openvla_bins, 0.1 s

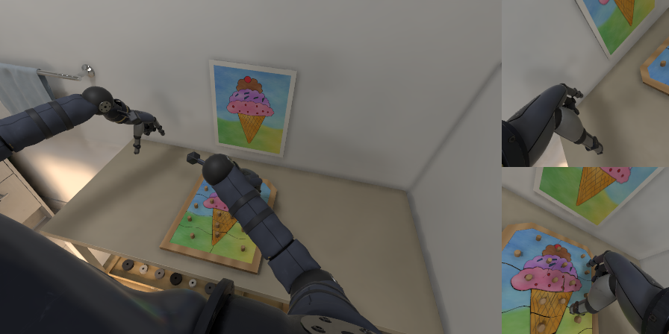R -27 90 744, -2 75 67, 56 -54 62, 58, tips 15 -2 125, 15 99 126, 7 43 74, -10 40 66, -21 39 60. L -342 -87 844, -4 73 69, -49 59 -65, 72, tips 15 12 123, 15 -106 124, 7 -44 74, -10 -40 66, -21 -39 59. Base. Camera 656, 4 -73 -68

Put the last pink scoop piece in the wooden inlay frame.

142 130 121 129 119 119 190 128 128 128 128 128 128 128 128 128 128 128 128 128 128 128 128 128 128 128 128 128 190 128 128 128 128 128 128 128 128 128 128 128 128 128 128 128 128 128 128
